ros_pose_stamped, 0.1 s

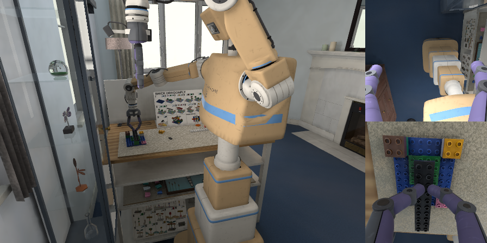R 426 -550 95, -1 0 -100, -100 -6 1, 3, tips 0 -10 146, 0 10 147. L 398 182 545, 4 0 -100, 0 -100 0, 126, tips 0 75 146, 0 -74 147. Base. Camera 419 797 641, -22 -91 -35, -97 24 -1
right_pose: {position: {x: 0.4265, y: -0.5499, z: 0.0950}, orientation: {x: 0.729, y: -0.684, z: -0.004, w: 0.001}}
right_gripper: {position: 0.0030}
right_thumb: {thumb_x: 0.0000, thumb_y: -0.0101, thumb_z: 0.1460}
right_index: {index_x: 0.0000, index_y: 0.0095, index_z: 0.1466}
left_pose: {position: {x: 0.3977, y: 0.1823, z: 0.5454}, orientation: {x: -1.000, y: 0.000, z: -0.022, w: 0.001}}
left_gripper: {position: 0.1261}
left_thumb: {thumb_x: 0.0000, thumb_y: 0.0745, thumb_z: 0.1460}
left_index: {index_x: 0.0000, index_y: -0.0741, index_z: 0.1465}
base: {forward: 0.0000, left: 0.0000, turn_left: 0.000}

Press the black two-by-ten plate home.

right_pose: {position: {x: 0.4300, y: -0.5543, z: 0.0885}, orientation: {x: 0.729, y: -0.684, z: -0.001, w: 0.004}}
right_gripper: {position: 0.0033}
right_thumb: {thumb_x: 0.0000, thumb_y: -0.0103, thumb_z: 0.1461}
right_index: {index_x: 0.0000, index_y: 0.0097, index_z: 0.1462}
left_pose: {position: {x: 0.3979, y: 0.1826, z: 0.5451}, orientation: {x: -1.000, y: 0.000, z: -0.022, w: 0.000}}
base: {forward: 0.0001, left: 0.0000, turn_left: 0.000}
